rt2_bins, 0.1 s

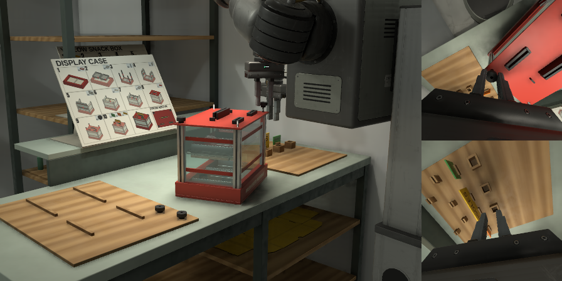R 642 -318 147, 0 0 -100, -100 0 0, 20. L 468 -94 242, 0 0 -100, 48 88 0, 24. Base. Camera -587 957 454, 76 -61 -22, -63 -78 0

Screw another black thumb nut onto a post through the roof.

0 128 128 128 128 128 128 208 128 128 127 128 128 128 211 128 128 128
